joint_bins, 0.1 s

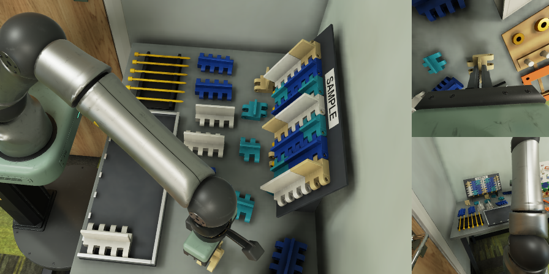R joints 25 35 -6 82 4 64 -5, 557 -279 894, 0 0 -100, -44 -90 0, 5. Torso joints 401. Base. Camera 571 -529 1695, -5 53 -84, 99 10 0

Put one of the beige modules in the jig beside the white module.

132 117 129 144 126 124 114 0 128 128 128 128
